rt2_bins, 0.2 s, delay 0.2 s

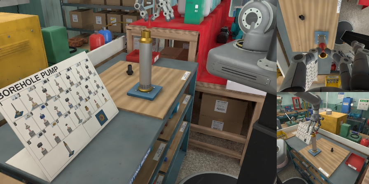R 503 102 380, -5 -2 -100, -92 -38 5, 7, tips 0 -15 176, 30 98 175, 0 15 178, -30 97 175. Base. Camera -237 860 546, 65 -60 -47, -68 -73 0

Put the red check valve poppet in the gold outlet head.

0 123 138 126 128 128 128 255 128 128 128 128 128 128 128 128 128 128 128 128 128 128 128
